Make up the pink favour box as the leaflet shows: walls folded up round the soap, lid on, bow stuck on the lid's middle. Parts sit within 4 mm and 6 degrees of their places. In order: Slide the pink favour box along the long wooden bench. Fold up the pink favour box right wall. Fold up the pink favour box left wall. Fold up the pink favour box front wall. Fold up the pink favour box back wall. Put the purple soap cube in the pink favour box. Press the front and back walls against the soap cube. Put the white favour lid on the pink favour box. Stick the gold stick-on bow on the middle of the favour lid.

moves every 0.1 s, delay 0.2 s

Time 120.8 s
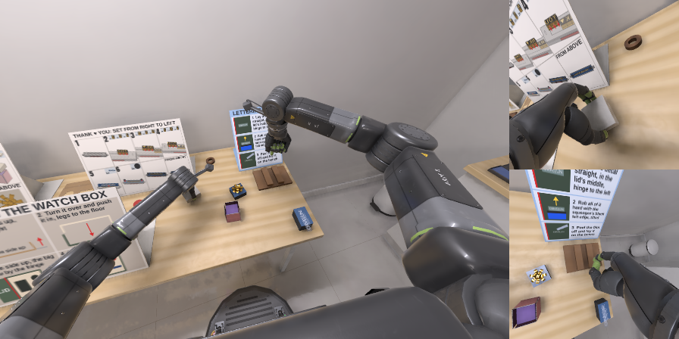C547 R512609367480591463543542580000t533578595i529610621m505541564r490538559l478537555e578561322 L426654360500600500564500423061t515493624i523417625m506417625r490460562l479461556e402605272

L500479499
L500489499r500499498l500499498
hold
hold
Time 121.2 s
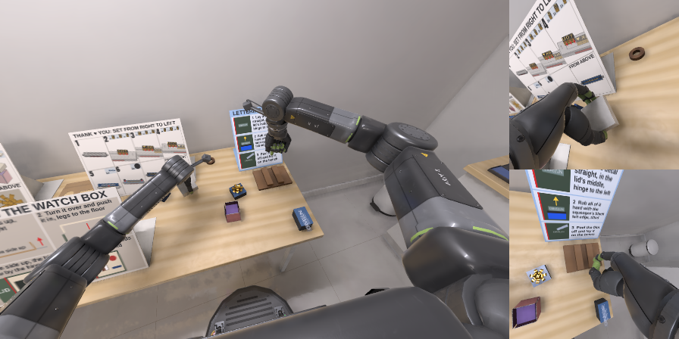C547 R512609367480591463543542580000t533578595i529610621m505541564r490538559l478537555e578561322 L425643360500600500564500423061t515493624i523417625m506417625r490460559l479461553e400602273

Lr500499499l500499499
hold
L504498498500502500500e498497501
L510497494500504500500r499499499l500499499
L522494489500509500500
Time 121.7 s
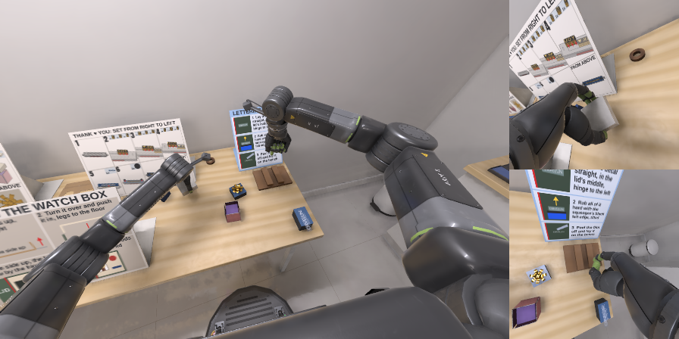C547 R512609367480591463543542580000t533578595i529610621m505541564r490538559l478537555e578561322 L425642360500600500564500423061t515493624i523417625m506417625r490459557l478459551e399601273

L535492482500514500500
L546490477500519500500
L552490474500521500500
L555490473500522500500e505503502
